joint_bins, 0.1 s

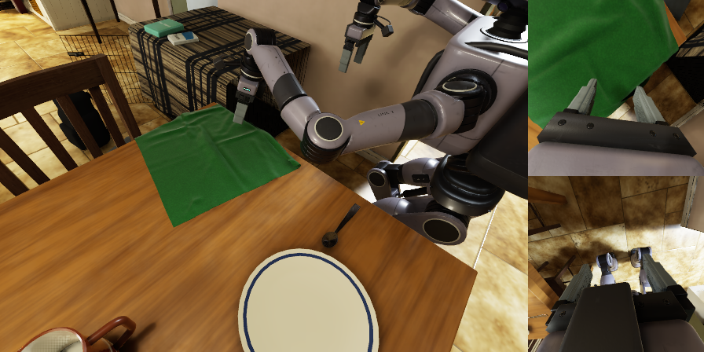R joints 103 6 -85 86 103 -97 81, 403 18 889, 0 0 -100, 0 -100 0, 94. L joints 71 60 -54 86 -112 100 55, 513 443 831, 20 13 -97, 58 -81 1, 66. Torso joints 207. Camera 40 888 1278, 42 -51 -75, -73 -68 6

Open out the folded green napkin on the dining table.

128 128 128 128 128 128 128 255 124 135 130 134 131 130 142 190 128
